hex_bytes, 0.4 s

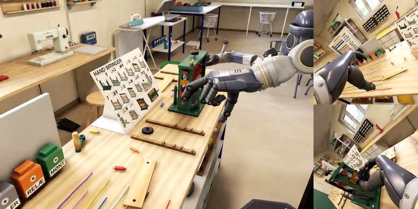R 273 438 1365, -42 3 -91, -91 0 42, 38, tips 13 20 124, 23 72 125, 5 74 126, -10 43 56, -22 42 51. L 117 283 515, -41 91 7, 90 42 -14, 86, tips 15 4 124, 24 -97 125, 6 -98 126, -10 -40 66, -21 -39 59. Base. Camera 600, 0 47 88, 100 0 0

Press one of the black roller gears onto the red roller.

7FC7F989C800800800C338128027FE80080080080B7F27F08008008008008008007FE7FF8028008008001A6800800800800800800800800800800800800800800800800800800
